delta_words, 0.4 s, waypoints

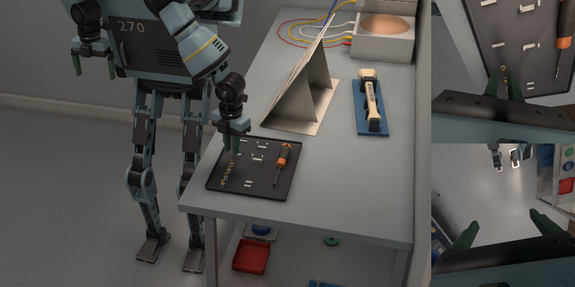R -408 857 1710, 0 100 0, 96 0 -29, 110. L 24 991 1461, 1 100 1, 75 0 -66, 20. Base. Camera 1060, -1 55 83, 100 2 0

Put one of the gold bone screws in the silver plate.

R right 0 L down 34 tipaway 0 B500500500
